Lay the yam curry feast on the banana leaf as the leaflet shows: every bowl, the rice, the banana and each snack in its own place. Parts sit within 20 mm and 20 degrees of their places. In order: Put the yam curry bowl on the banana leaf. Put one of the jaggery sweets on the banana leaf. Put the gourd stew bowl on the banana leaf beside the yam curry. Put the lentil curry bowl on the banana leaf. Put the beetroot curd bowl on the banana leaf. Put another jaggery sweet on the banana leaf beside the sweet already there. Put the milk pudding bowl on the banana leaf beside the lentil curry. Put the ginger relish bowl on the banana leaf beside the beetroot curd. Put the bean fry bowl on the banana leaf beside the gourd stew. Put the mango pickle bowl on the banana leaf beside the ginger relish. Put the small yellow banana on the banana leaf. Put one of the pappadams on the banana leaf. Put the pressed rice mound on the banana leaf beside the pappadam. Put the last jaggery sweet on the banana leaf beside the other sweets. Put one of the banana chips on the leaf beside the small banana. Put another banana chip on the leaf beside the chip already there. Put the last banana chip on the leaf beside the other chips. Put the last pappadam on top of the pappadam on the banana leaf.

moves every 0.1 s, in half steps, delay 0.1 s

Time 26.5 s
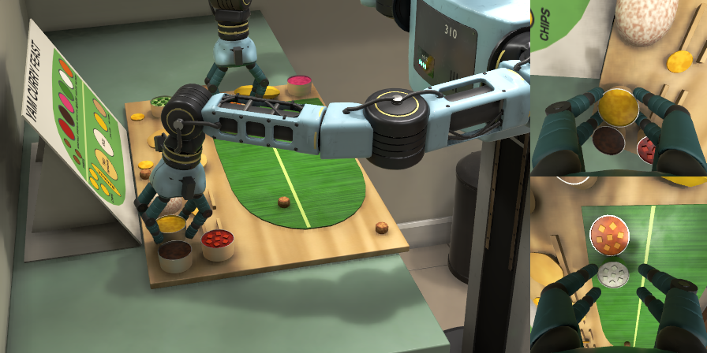C530 R484689652501600492599500516055t519464631i519535631m481535631r481465631e524641725 L456695549478597507588516545037t519526630i519473631m481474631r481527631e544644531

R590502607506552487500 L557458597500514500500t500495499i500508498m500507498r500491498e512484477
R590504607507558486500 L574484626500522500500t500494499i500510498m500509498r500490498
R587504608505562485500e632508545 L580498636500528500500r500489498
R584506604504562482500e634510536 L583506639501532498500m500509498r500489497
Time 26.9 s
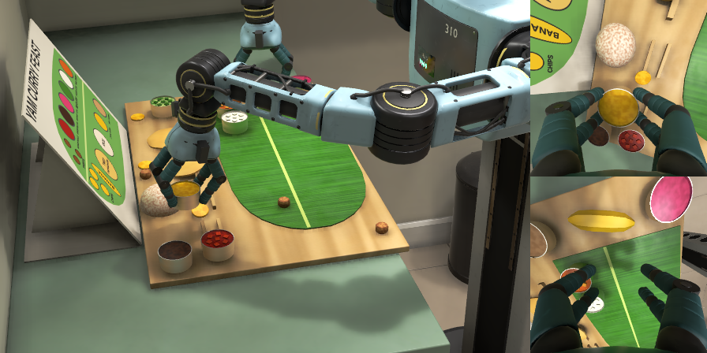C530 R498689671505600493599494486058t518463631i519537631m481537631r481463631e546642735 L465688565478597508591518537037t519526630i519473631m481474630r481527631e546643527

R579506597504562484500e631510520 L583510642501532498500
R565504579503554486500e608504507 L583512642501532498500i500510497
R549502558502544487500e580502500 L582514641501532498500
R530500533502526492500e543502499 L582516641503534499500
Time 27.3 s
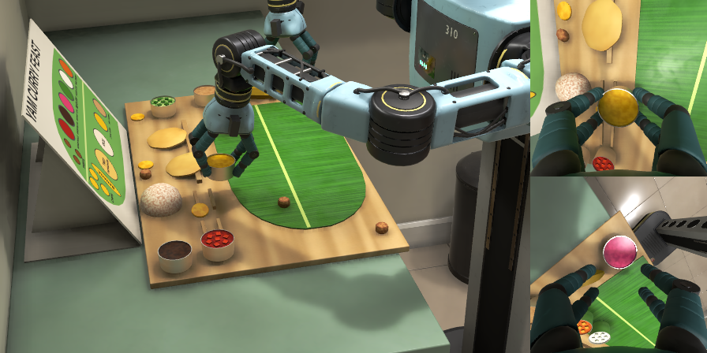C530 R511690687511599492587487452058t518463631i519537631m481537631r481463631e567643738 L479689590480597512596518520036t519526630i519473631m481474630r481527631e544644531

L579516642503534499500
R505500503501504498500 L580516640501532498500
L580514640501532498500
L582512641501532498500e480506589
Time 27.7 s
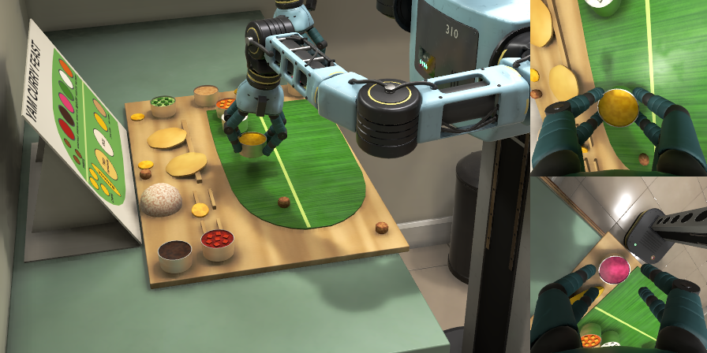C530 R513690690513599491582484445058t518463631i519537631m481537631r481463631e569643738 L492692614483597515599517501036t519526630i519473630m481474630r481527631e540646542

L581512638503532499500e485502589
L575512627503532499500
L567512612502532501500
L552510588502528501500
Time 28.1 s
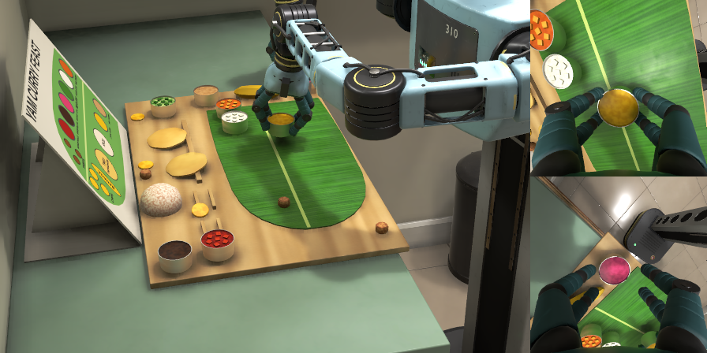C530 R513690690513599491582484445058t518463631i519537631m481537631r481463631e569644738 L505695638487597518597516482036t519526630i519473630m481474630r481527631e538647557

L538508563502522501500
L522506536501514498500
hold
hold
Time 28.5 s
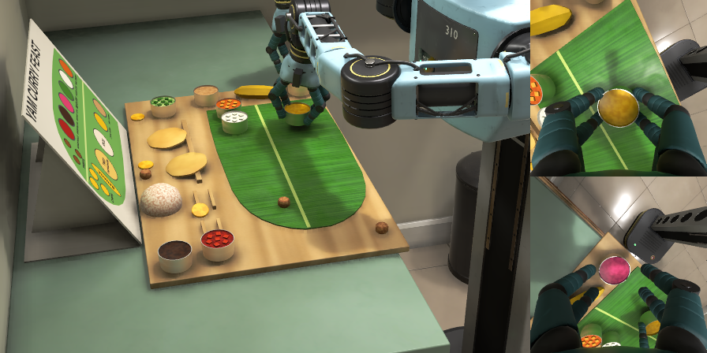C530 R513690690513599491582484445058t518463631i519537631m481537631r481463631e569644738 L511696649490597520594516470036t519526630i519473630m481474630r481527631e538647564

L504498497502500501500
hold
hold
hold
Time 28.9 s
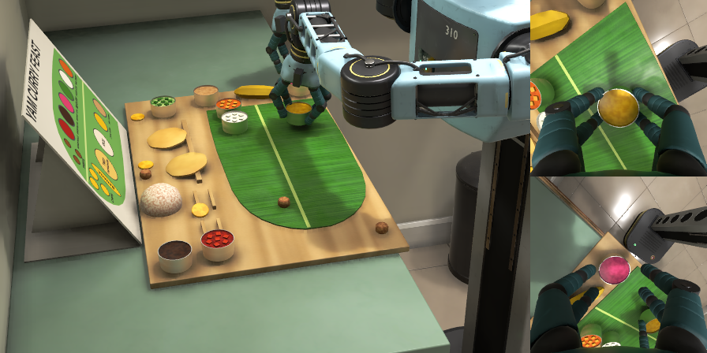C530 R513690690513599491582484445058t518463631i519537631m481537631r481463631e569644738 L512696649490597521594516470036t519526630i519473630m481474630r481527631e538648564

hold
hold
L501498498
hold
L501498498
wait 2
R502516501 L500506500
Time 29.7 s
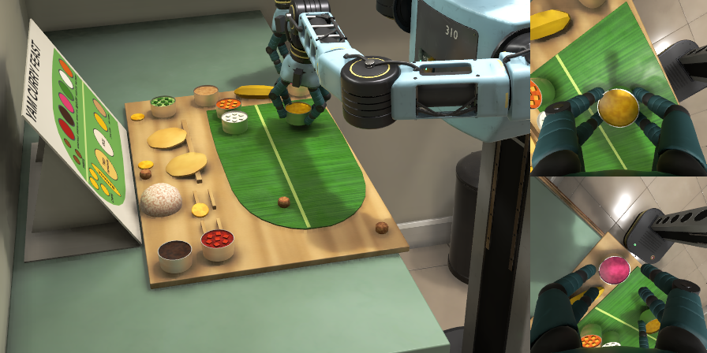C530 R513690690513599491582484445058t518463631i519537631m481537631r481463631e569644738 L511696649490597521594516470036t519526630i519473630m481474630r481527631e538648564

R502534501 L500512500
R502546501 L500514500
R502546501 L503510499t500495499i501507499m501507499r501492499
R503536499 L503506499t500498500i500502500m500502500r500497500
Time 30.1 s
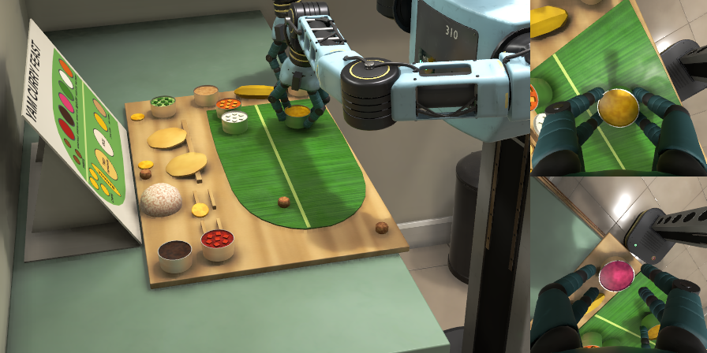C530 R513697690513599491582484445058t518463631i519537631m481537631r481463631e569643738 L511699649490597521594516470036t519526630i519473630m481474630r481527631e539649564

R503526499t500506500i500494500m500494500r500506500 Lt500501500i500499500m500499500r500501500
R503514499t500512500i500488500m500488500r500512500 L503488499t500503500i500497500m500497500r500503500
Rt500512500i500488500m500488500r500512500 L504468497t500505500i500495500m500495500r500505500
R503490499t500512500i500488500m500488500r500512500 L506442487t500508500i500493500m500493500r500507500
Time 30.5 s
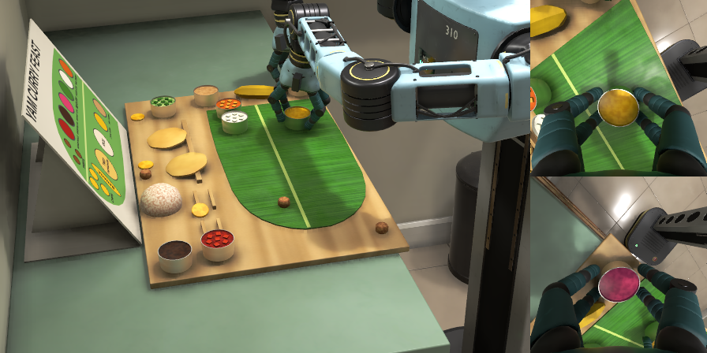C530 R513701690513599491582484445040t518472631i519529631m481528631r481471631e569642738 L511697649490597521594516470042t519529631i519470631m481471631r481530631e538648564

R504474497t500501500i500498500m500498500r500502500 L512426468500504500500t499497500i500504500m500503500r500497500
R500448491t500503499i500494499m500494499r500505499 L523442427498516499500t499495500i500507500m500506500r500493500e498476436
R494432477t500506498i500488497m500489497r500510497e470506501 L534468387495530497500t500496500i500504500m500504500r500496500e505486395
R479440438i500489497 L541492359492548498500m500501500e514500377
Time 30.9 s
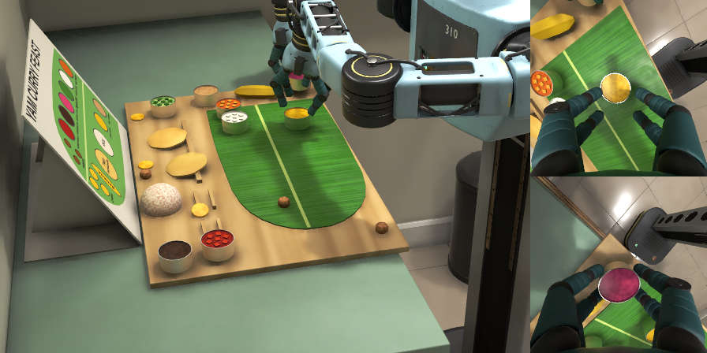C530 R513694689513599491582484445036t518474631i519526631m481526631r481474631e568642738 L514687639491597521591516463038t518527631i519473631m481473631r481527631e538644554

R465464400t500507498i500489497m500489497r500511497 L541502351488562496500t500496500i500506499m500506499r500494499
R454486372 L541504351488570496500t500498500i500502500m500502500r500498500
R450496363 L543506351487572496500t500497499i500505499m500505499r500495499
R451500360 L545504351486574497500t500500501i500499500m500499500r500501500
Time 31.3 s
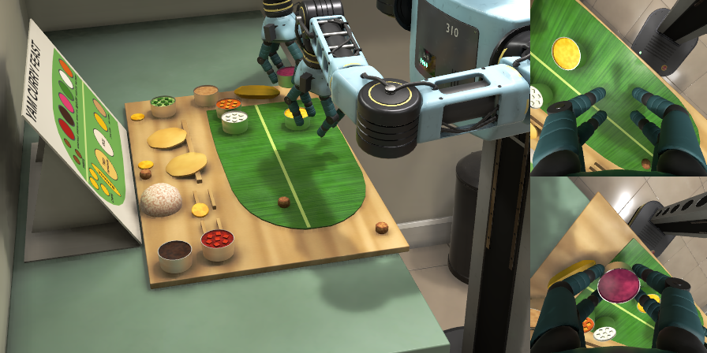C530 R505689670513599492582484445034t519474630i519525631m481525631r481475631e545642735 L521688614499598517571513431033t519525631i519476630m481476630r481524631e544646532

R453500361 L547504351487574500500t500500501i500499501m500499501
R453500361 L547502351487574500500t500501501
R453500361 L547504351487574500500e582498398
R453504361 L545504351487574503500e591494407
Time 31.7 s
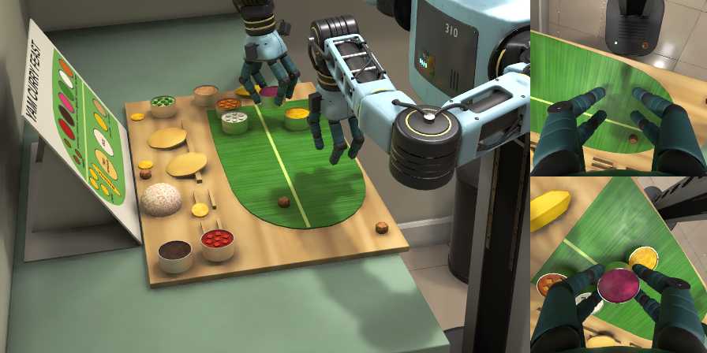C530 R496689647514599492582484445034t519474630i519525631m481525631r481475631e519641721 L528688588503599510534508406035t519525631i519475631m481474631r481525631e556647513

R452508362e400494386 L544504352487574503500e604492409
R454520372 L544504361488574505500
R460528386 L540502375488572505500
R470532412 L533506402491564504500
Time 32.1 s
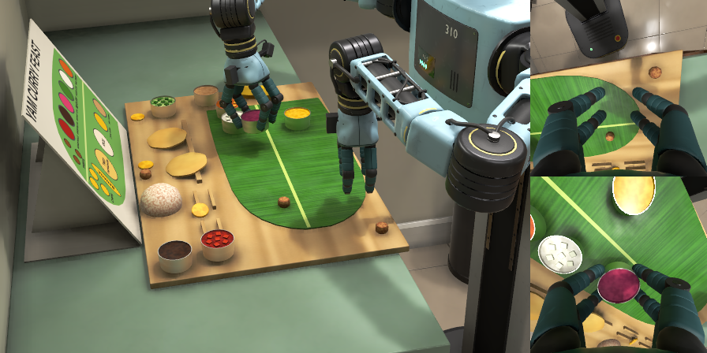C530 R488692624514599492582484445034t519474630i519525631m481525631r481475631e504641702 L535689564501600503491503400035t519526631i519475631m481474631r481525631e575646499

R478528436 L524508429494552504500
R487518464 L515508461495532502500
L507508481
R499502497
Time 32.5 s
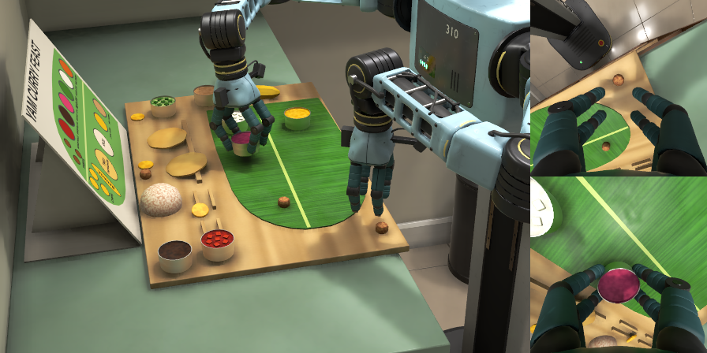C530 R485696616514599491582484445034t519474630i519525631m481525631r481475631e500643694 L538691554500600500468500405035t519526631i519475631m481474631r481525631e584646494

hold
L502500501500500500500
hold
hold
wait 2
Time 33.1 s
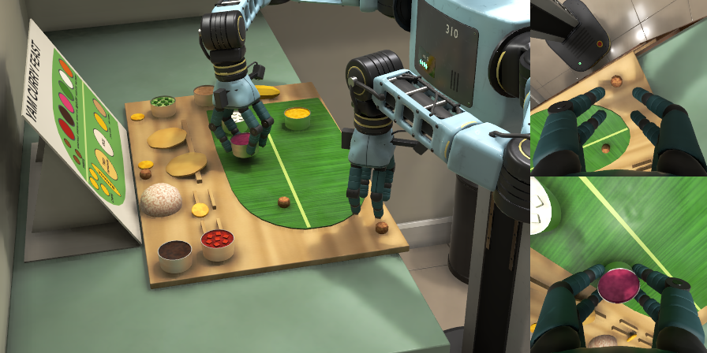C530 R485696616513599491582484445034t519474630i519525631m481525631r481475631e500643694 L538691554500600500468500405035t519526631i519475631m481474631r481525631e584647494

R501498503
L503500504
hold
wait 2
R502508501 L503518504
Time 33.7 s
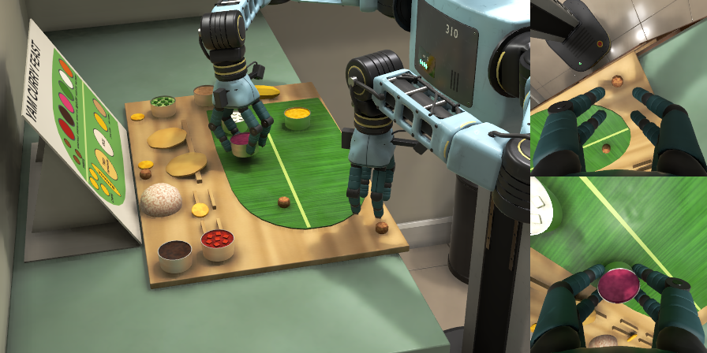C530 R485696616513599491582484445034t519474630i519525631m481525631r481475631e500643694 L538691555500600500468500405035t519526631i519475631m481474631r481525631e584647494

R501518503 L503538504
R501520503 L503552504
R502514501t500505499i501492498m501492498r501508498 L503552504
R504508502t500502500i500497500m500497500r500503500 L504542502
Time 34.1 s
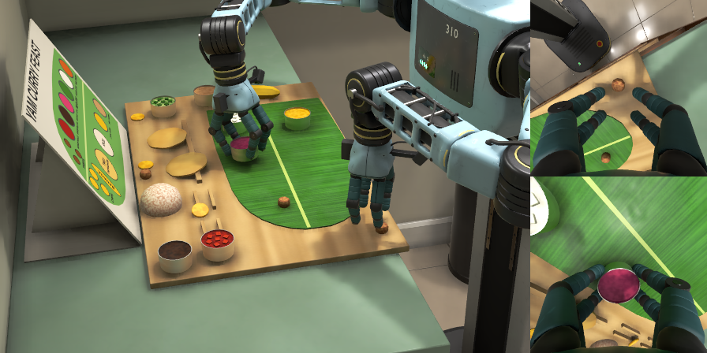C530 R485699616513599491582484445034t519474630i519525631m481525631r481475631e500644694 L538699555500600500468500405035t519526631i519475631m481474631r481525631e584650495

Rt500499500i500501500m500501500r500499500 L504528502t500493500i500507500m500507500r500495501
R502486501t500497500i500503500m500503500r500497500 L502516501t500487500i500513500m500513500r500489501
R501468503t500495500i500505500m500505500r500495500 L502508501t500487500i500513500m500513500r500489501
R497442514t500491500i500509500m500508500r500491500 L502504501t500494500i500506500m500506500r500489500
